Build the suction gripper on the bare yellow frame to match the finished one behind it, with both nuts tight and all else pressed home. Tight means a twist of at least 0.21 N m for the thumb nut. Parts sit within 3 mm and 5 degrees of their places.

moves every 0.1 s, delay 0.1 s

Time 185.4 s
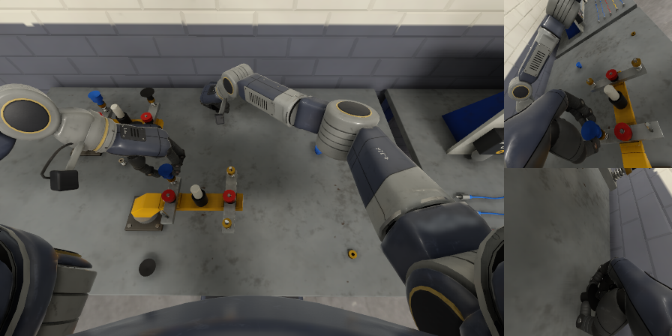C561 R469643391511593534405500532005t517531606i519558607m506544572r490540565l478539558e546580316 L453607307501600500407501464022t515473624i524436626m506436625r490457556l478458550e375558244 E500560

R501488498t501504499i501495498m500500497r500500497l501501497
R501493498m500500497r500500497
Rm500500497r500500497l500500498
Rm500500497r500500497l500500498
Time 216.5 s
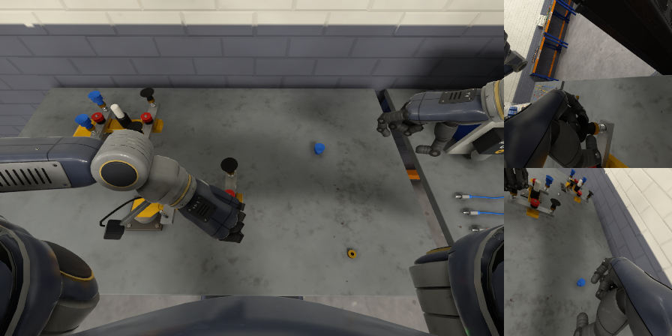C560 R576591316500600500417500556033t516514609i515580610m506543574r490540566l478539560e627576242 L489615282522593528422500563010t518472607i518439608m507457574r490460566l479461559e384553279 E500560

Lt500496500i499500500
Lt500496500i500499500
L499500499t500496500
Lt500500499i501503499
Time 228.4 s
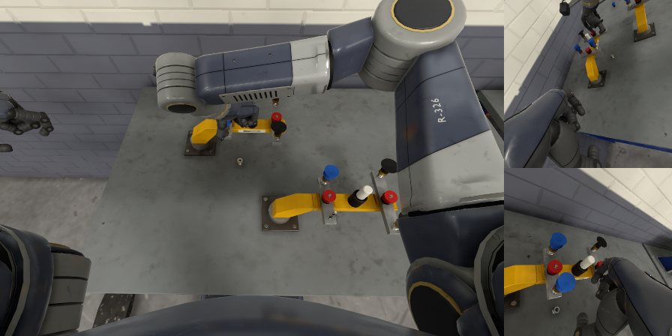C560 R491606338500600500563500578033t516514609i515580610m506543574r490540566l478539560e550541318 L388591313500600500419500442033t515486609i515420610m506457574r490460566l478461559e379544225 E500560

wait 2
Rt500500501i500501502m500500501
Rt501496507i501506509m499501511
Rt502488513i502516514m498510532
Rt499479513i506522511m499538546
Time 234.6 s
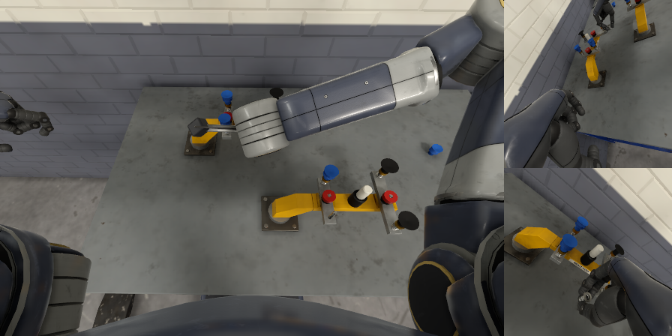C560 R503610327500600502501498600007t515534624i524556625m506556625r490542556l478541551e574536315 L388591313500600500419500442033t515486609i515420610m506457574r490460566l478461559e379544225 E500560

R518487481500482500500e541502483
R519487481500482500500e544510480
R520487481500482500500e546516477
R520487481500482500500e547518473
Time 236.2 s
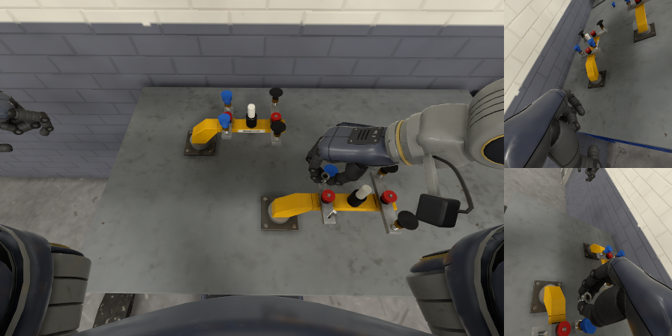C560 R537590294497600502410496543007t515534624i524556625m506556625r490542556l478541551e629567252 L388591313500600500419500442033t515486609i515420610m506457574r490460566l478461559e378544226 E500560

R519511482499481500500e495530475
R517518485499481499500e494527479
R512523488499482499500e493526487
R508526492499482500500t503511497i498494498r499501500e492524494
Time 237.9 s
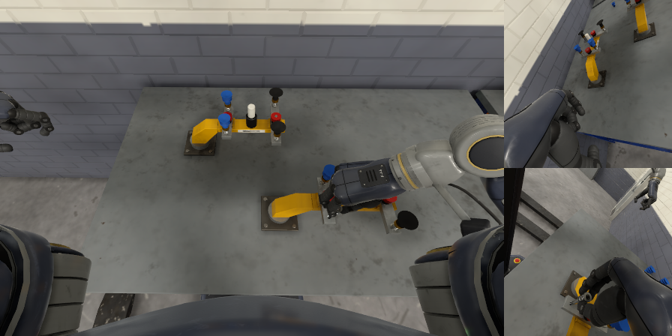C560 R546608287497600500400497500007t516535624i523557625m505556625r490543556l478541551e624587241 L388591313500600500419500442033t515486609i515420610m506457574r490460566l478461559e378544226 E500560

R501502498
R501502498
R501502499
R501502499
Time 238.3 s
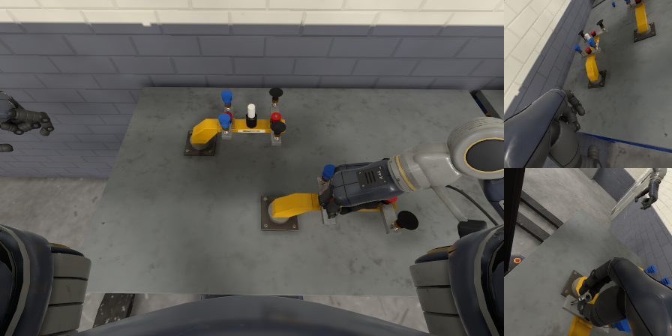C560 R546609287497600500400497499007t516535624i523557625m505556625r490543556l478541551e624588241 L388591313500600500419500442033t515486609i515420610m506457574r490460566l478461559e378544226 E500560

R501502499
R500502499
hold
hold
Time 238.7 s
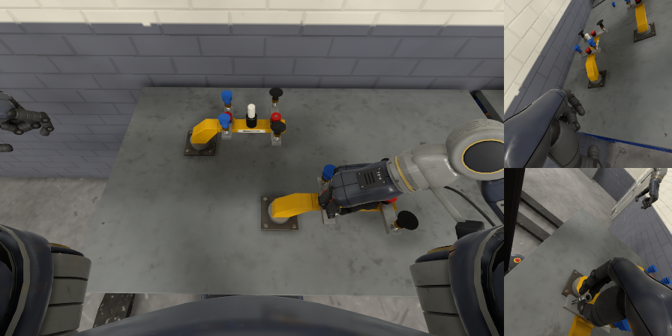C560 R546610287497600500400497500007t516535624i523557625m505556625r490543556l478541551e624588240 L388591313500600500419500442033t515486609i515420610m506457574r490460566l478461559e378544226 E500560

hold
R501506498
R501512498
R501513499
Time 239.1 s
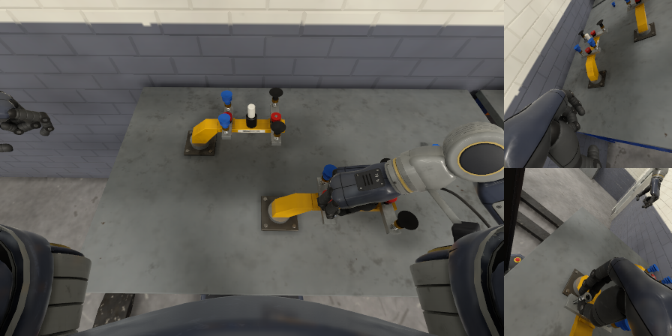C560 R546613287497600500400497499007t516535624i523557625m505556625r490543556l478541551e623590238 L388591313500600500419500442033t515486609i515420610m506457574r490460566l478461559e378544226 E500560

R501511499
R501509499
R500507499t500507498i499495498m500497498
R500505499t500502499i500498499m500499499
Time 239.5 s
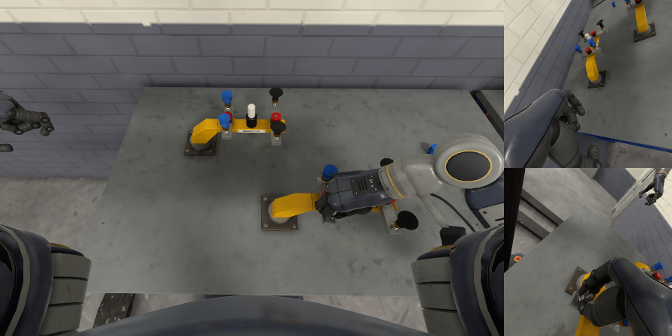C560 R546617287497600500400497499007t516534624i523557625m505556625r490543556l478541551e621592236 L388591313500600500419500442033t515486609i515420610m506457574r490460566l478461559e378544226 E500560

Rt500499500i500501500m500501500
R501501499t500498500i500503500m500502500
R501498499t500497500i500504500m500504500
R500486499t500496500i500504500m500505500
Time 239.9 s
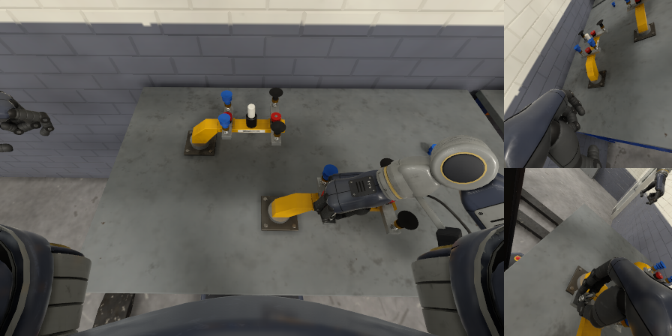C560 R546617287497600500400497500012t515532624i524559625m505558625r490543556l478541551e621592236 L388591313500600500419500442033t515486609i515420610m506457574r490460566l478461559e378544226 E500560

R501473499t500494500i500508500m500509500r500498503l501499504e510485513
R504461500t500496500r500498506l500499503e513477517
R509454503500501500500m501505500r500500505l501498506e513473517
R520458509r500500502l500499503e511475510
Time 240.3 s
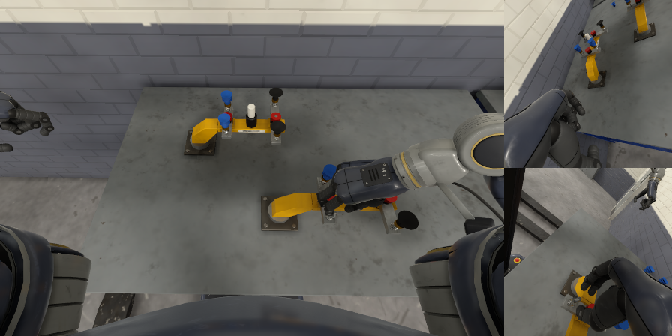C560 R547604287497600500400497500024t515527624i524566625m506566625r490541560l478540554e624587241 L388591313500600500419500442033t515486609i515420610m506457574r490460566l478461559e378544226 E500560

R532467514500502500500r500500502l500500503
R542480518r500500502l500500502
R547493521500501500500r500500502e500497494
R548504521499502500500r500500502l501500502e499500494 L501499499
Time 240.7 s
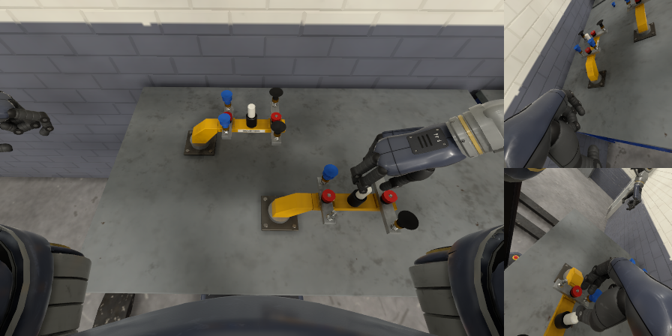C560 R564593296497600501400497502026t515527624i524567625m506567625r490541563l478539558e627579242 L388591313500600500419500442033t515486609i515420610m506457574r490460566l478461559e378544226 E500560

R548511520499502499500e499502496
R548514518500502499500r500500502l501500501e499503496
R548515515r500499501e499503497
R550516509500501499500e499503495
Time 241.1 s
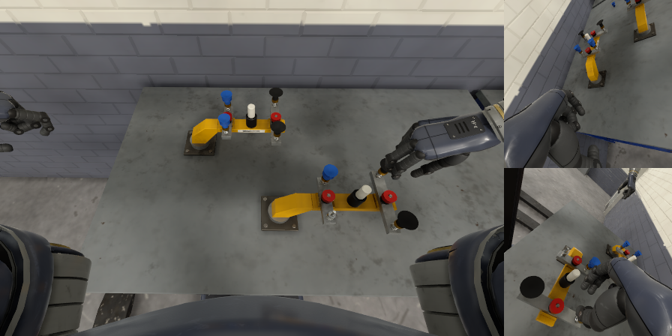C560 R582597304497600500400497505026t515527624i524567625m506567625r490541565l479539559e627580240 L388591313500600500419500442033t515486609i515420610m506457574r490460566l478461559e378544226 E500560

R551516503500502498500r500499501e501493491
R550516497e502488486
R549516491500502499500e501489486
R548516486e501485484
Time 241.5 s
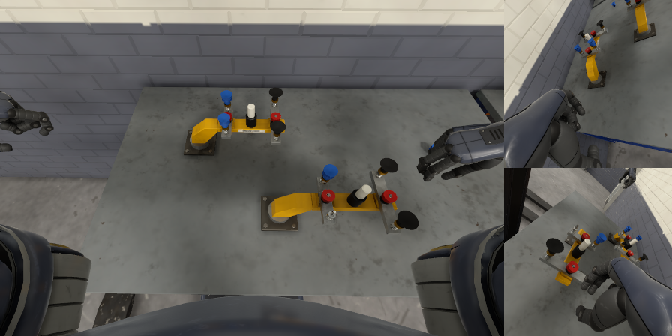C560 R606605304497600500400497508026t515527624i524567625m506567625r490540566l479539559e627577235 L388590313500600500419500442033t515486609i515420610m506457574r490460566l478461559e378544226 E500560

R548515482500501499500e500488485
R546515477501502499500e499488483
R543515473500502499500e499487484
R541514470500502498500e499483484
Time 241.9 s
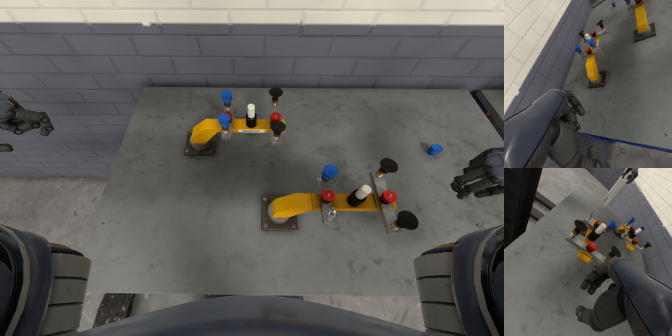C560 R626612295498600500401498510026t515527624i524567625m506567625r490540566l479539559e626572227 L388591313500600500419500442033t515486609i515420610m506457574r490460566l478461559e378544226 E500560

R540513469e499477485
R540514468500501499500e500479491
R539516468500502499500e501482496
R537522470500502499500e501492500
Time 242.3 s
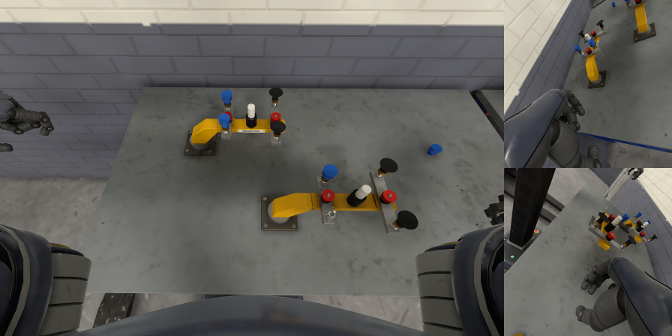C560 R642618284499600500401499512026t515527624i524567625m506567625r490540566l479539559e626565224 L388591313500600500419500442033t515486609i515420610m506457574r490460566l478461559e378544226 E500560

R534528473500502499500e502506506
R526535480e501515509
R518539485499501499500e501516510
R510534491
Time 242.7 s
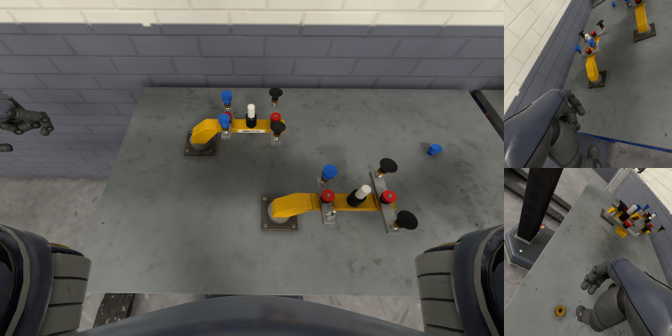C560 R655631274499600501401499515026t515527624i524567625m506567625r490540566l479539559e627566226 L388591313500600500419500442033t515486609i515420610m506457574r490460566l478461559e378544226 E500560

R504523496500501499500
R501512499
hold
R499500499
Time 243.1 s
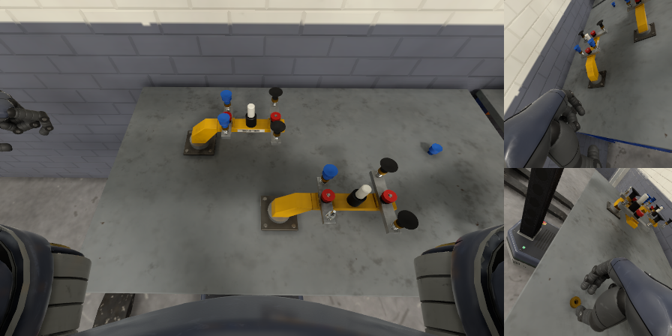C560 R657640273500600500401500516026t515527624i524567625m506567625r490540566l479539559e627571228 L388590313500600500419500442033t515486609i515420610m506457574r490460566l478461559e378544226 E500560

hold
hold
Rt500496501i500506501m499496498
Rt500484503i498518503m499484486
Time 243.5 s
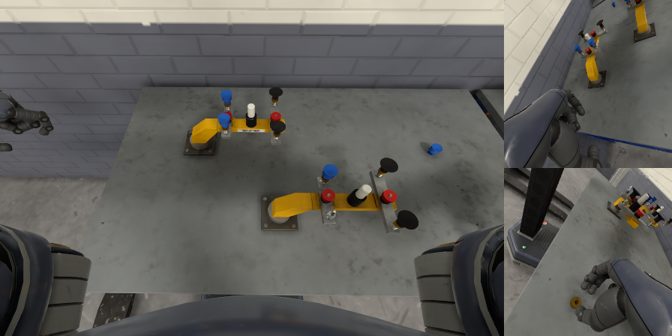C560 R657640272500600500401500516027t515526624i524568625m506567625r490540566l479539559e627571228 L388590313500600500419500442033t515486609i515420610m506457574r490460566l478461559e378544226 E500560

Rt500473502i497530501m499477468
Rt500470498i495527498m500481456
Rt500476496i494520496m501493466
Ri494510497m501499482
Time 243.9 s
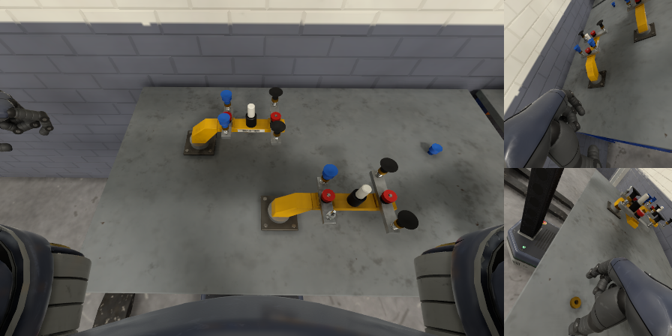C560 R657640273500600500401500516058t515498625i520598626m505543585r490540566l479539559e627571228 L388590313500600500419500442033t515486609i515420610m506457574r490460566l478461559e378544226 E500560

Rm501501494
Rm500500498
Rt500508501i500496501
R500500500t500515501i500489501
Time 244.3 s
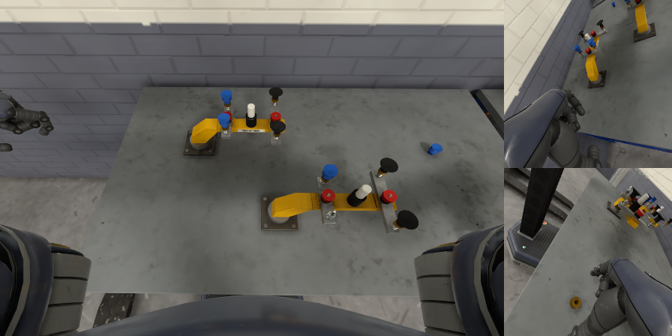C560 R657640273500600500401500516069t515490624i515603624m506544575r490540566l479539559e627571228 L388590313500600500419500442033t515486609i515420610m506457574r490460566l478461559e378544226 E500560

R500501500i500488501
R500503500t500510496i500491499
R500503499t500510490i500490490
R500504499t501512483i501488484
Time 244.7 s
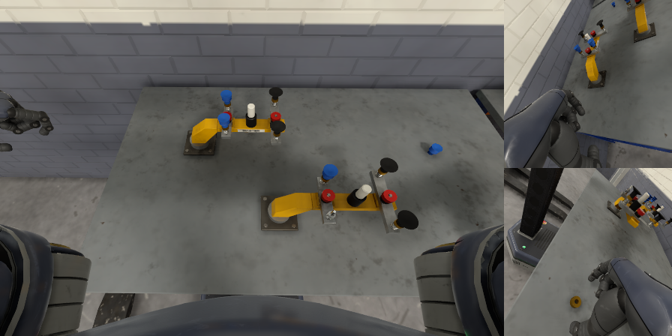C560 R657641273500600500401500516044t515507621i515588624m506544575r490540566l479539559e627572229 L388590313500600500419500442033t515486609i515420610m506457574r490460566l478461559e378544226 E500560

R500504498t501509486i501489484
R500505498t501511491i501491491
R500505499t499503499i499501501
R499506499t500504499i501497499m500500498r500500498l500500499
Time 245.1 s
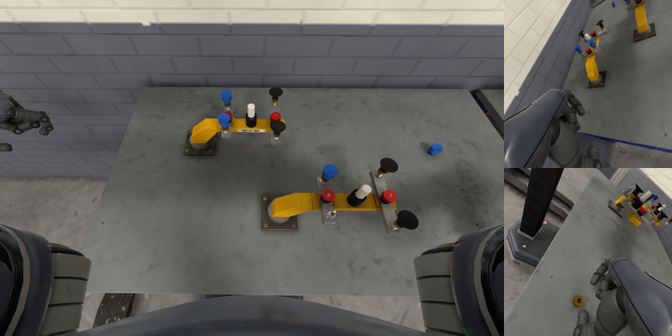C560 R657643273500600500401500516025t516519607i516576609m506544575r490540566l479539559e627573229 L388590313500600500419500442033t515486609i515420610m506457574r490460566l478461559e378544226 E500560

R499506499t500503500i501495499m500500499r501500500l500499500
R500507499t501504499i501498498r500500501
R500507500i500497499m500500501r500500501l500500501
R500507500t500499499i500498499
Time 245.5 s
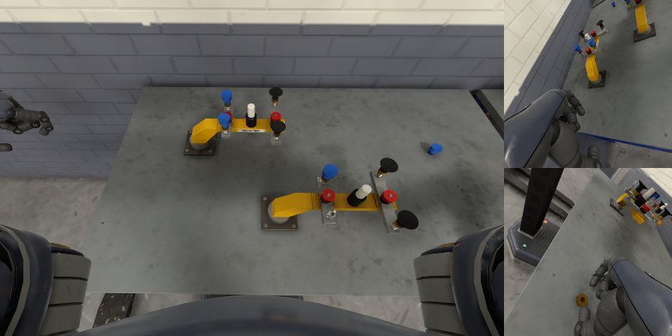C560 R657646273500600500401500516021t517523607i517573608m506544574r490540566l479539559e626575230 L388590313500600500419500442033t515486609i515420610m506457574r490460566l478461559e378544226 E500560

R500507499t500499500
R500508499t500499500i500498500
R499508499t500502499i500496499m500500497r500500497l501500498
R499506499t501507500i501493501m501500500r500501500l501500500
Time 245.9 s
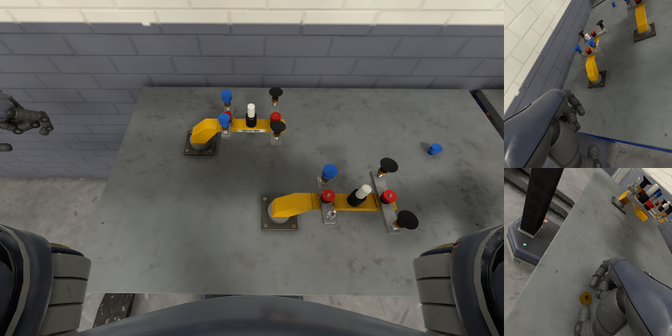C560 R657649273500600500401500516020t517522606i517570607m506544574r490540566l478539560e626576231 L388590313500600500419500442033t515486609i515420610m506457574r490460566l478461559e378544226 E500560

R500503499t501512500i501489501m500500501r500500501
Ri501489501r500500501l500500501
Rt500507500i500495500
R500501499t499496499i500499499
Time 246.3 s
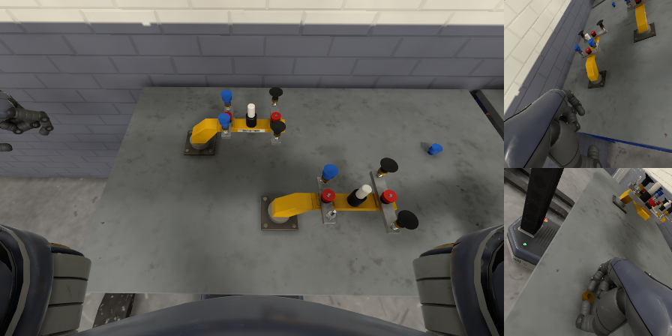C560 R657650273500600500401500516007t517530607i518561609m506543574r490540566l479539560e626577231 L388590313500600500419500442033t515486609i515420610m506457574r490460566l478461559e378544226 E500560

Rt500498498i501497497m500500497r500500498l500500498
Rr500500497l501500497
Rt501503499i501495499m500500497r500500497
Rt501504499m500500497r500500497l501500497
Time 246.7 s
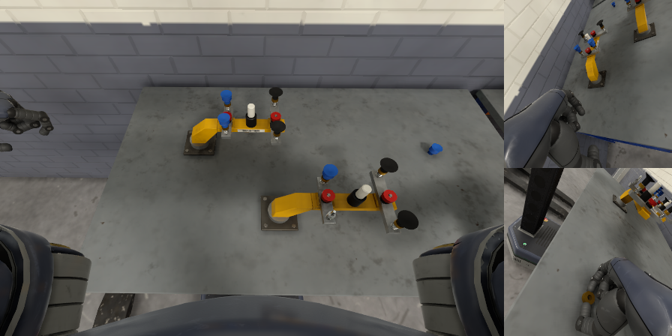C560 R657651273500600500401500516009t517528606i519560606m506544572r490540564l479539558e626577231 L388590313500600500419500442033t515486609i515420610m506457574r490460566l478461559e378544226 E500560

Rm500500497r500500497
R500498499m500500497r500500497l500500498
R500496499m500500497r500500497l500500498
R500493499t500503498i501495498m500500497l500500498e502493499
